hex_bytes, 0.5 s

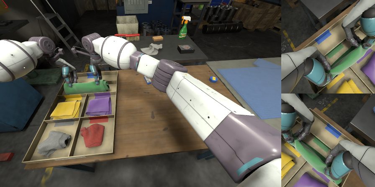R -292 507 520, 6 79 -61, -25 60 76, 6, tips 23 45 153, 31 71 154, 6 71 154. L -465 509 502, 7 79 -61, -10 -60 -79, 4, tips 24 -46 153, 31 -71 154, 6 -69 153. Base. Head -6 50. Camera 1407, 0 77 64, 100 0 0

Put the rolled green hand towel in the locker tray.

7F586383387780880AFFF8008008008008008008008008007F1796830796800805FFF800800800800800800800800800800800800800800
